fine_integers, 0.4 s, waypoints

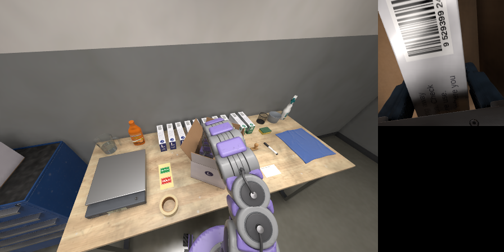R 577 47 64, -1 0 -100, 31 95 0, 69. Base. Head 3 42. Camera 58 146 880, 74 4 -68, 5 -100 0
57720,4746,6410,-4852,-30955,14,6869,0,0,0,508,7397

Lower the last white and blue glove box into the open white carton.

57726,4713,9946,-4848,-30966,-9,6869,-4,11,-1,523,7394
